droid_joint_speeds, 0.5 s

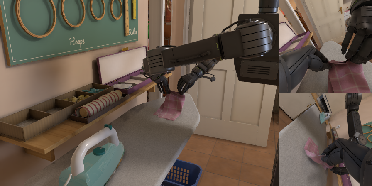R joints 75 71 -113 129 24 -13 14, 404 -146 982, 43 14 -89, 20 95 24, 0, tips 12 37 103, 17 47 106, 3 45 105, -11 41 102, -23 42 92. L joints 74 6 -98 64 121 -41 -28, 489 -146 977, -33 -20 -92, -31 95 -9, 0, tips 12 -33 106, 17 -44 106, 5 -42 107, -11 -39 102, -23 -40 92. Torso joints 837. Base. Camera -9 1013 1366, 48 -82 -30, -86 -50 0

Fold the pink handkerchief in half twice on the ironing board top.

[-0.13, -0.13, 0.09, -0.01, -0.09, -0.26, 0.10, 1.00, 0.000, 0.000, 0.000, 0.000, 0.000, 0.000, 0.000, 0.000, 0.000, 0.000, 0.000, 0.000, 0.000, 0.000, 0.000, -0.07, 0.07, -0.01, 0.05, -0.07, 0.11, -0.06, 1.00, 0.000, 0.000, 0.000, 0.000, 0.000, 0.000, 0.000, 0.000, 0.000, 0.000, 0.000, 0.000, 0.000, 0.000, 0.000, 0.000, 0.000, 0.000, 0.000]
